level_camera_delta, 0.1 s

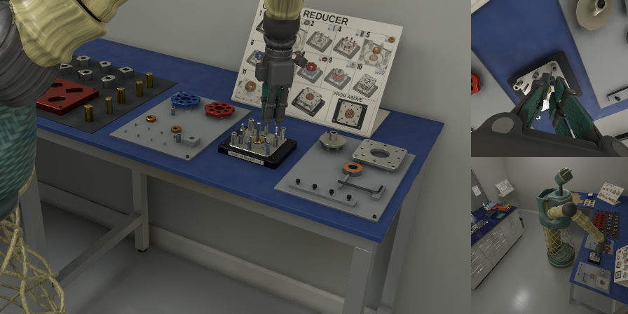R 120 631 1315, -1 100 0, 29 0 -96, 11. Base. Camera 722, 2 50 87, 100 -5 0

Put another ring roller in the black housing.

R500503501500500500489 B500500500
